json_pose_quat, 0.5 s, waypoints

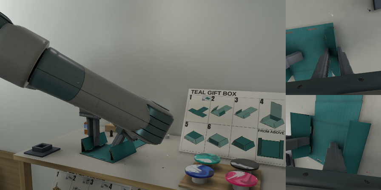R 589 17 16, -9 55 -83, 15 -82 -56, 0. L 564 126 34, 0 0 -100, -19 98 0, 22. Base. Camera -81 -884 421, 68 72 -15, 73 -69 -1
{"right": {"position": [0.589, 0.017, 0.016], "rotation": [0.290, -0.953, -0.084, 0.024], "gripper": 0.000}, "left": {"position": [0.564, 0.126, 0.034], "rotation": [0.000, -0.096, 0.995, -0.001], "gripper": 0.022}, "base": [0.000, 0.000, 0.000]}

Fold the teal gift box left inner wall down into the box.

{"right": {"position": [0.589, 0.018, 0.000], "rotation": [0.284, -0.955, -0.082, 0.024]}, "left": {"position": [0.567, 0.116, 0.029]}}
